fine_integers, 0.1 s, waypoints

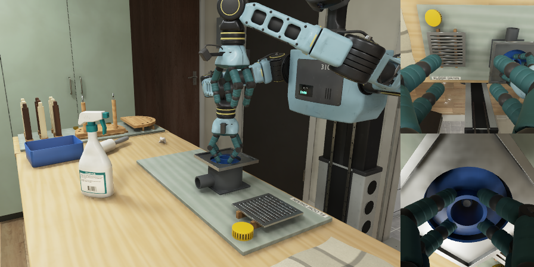R 452 -59 107, 1 2 -100, -71 71 1, 20, tips 19 -18 129, 19 18 130, -19 18 130, -19 -18 130. L 543 95 324, 0 0 -100, 0 -100 0, 55, tips 19 36 131, 19 -35 131, -19 -35 131, -19 35 131. Base. Camera 1025 765 458, -49 -83 -26, -86 50 0
45169,-5881,10683,-12014,28906,200,1992,1929,-1815,12915,1857,1797,12978,-1857,1777,12983,-1857,-1843,12994,54292,9454,32414,-31408,0,31,5461,1856,3553,13074,1857,-3528,13101,-1857,-3534,13099,-1857,3530,13100,0,0,0

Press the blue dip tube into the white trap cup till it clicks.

45190,-5871,10029,-12162,28874,152,583,1829,-215,12415,2057,-1003,11578,-1657,-923,11583,-1657,1057,11594,54327,9368,32405,-31409,0,15,5485,1856,3576,13076,1857,-3567,13103,-1857,-3590,13104,-1857,3569,13102,-22,8,1
